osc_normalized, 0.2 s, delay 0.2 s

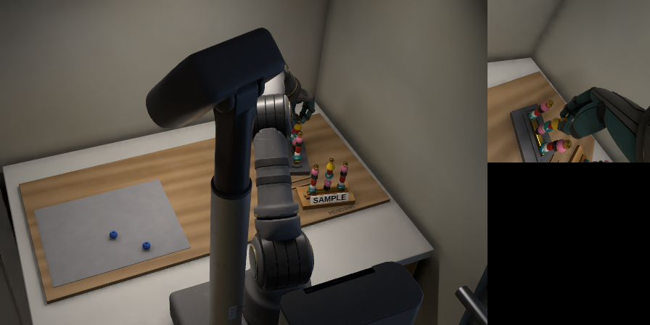R 544 -284 151, -1 0 -100, 12 -99 0, 6, tips 12 30 104, 20 49 105, 5 48 105. Base. Camera -589 386 1160, 68 -31 -67, -38 -92 5

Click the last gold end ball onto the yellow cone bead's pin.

[0.000, 0.000, -0.019, 0.000, 0.000, 0.000, 1.00, 0.000, 0.000, 0.000, 0.000, 0.000, 0.000, 0.000, -0.006, 0.000, 0.000, 0.000, 0.000]
